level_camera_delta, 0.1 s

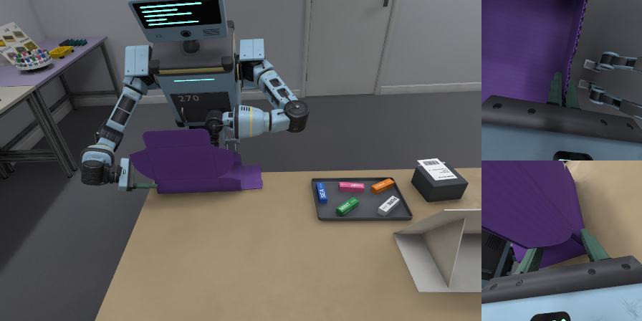R -369 705 873, 90 36 25, 6 46 -89, 65. L -214 759 1014, -38 92 -1, 1 2 100, 3. Base. Camera 782, -4 60 80, 100 6 0

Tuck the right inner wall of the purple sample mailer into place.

R508500502501519504499 L499501499500500499497 B500500500
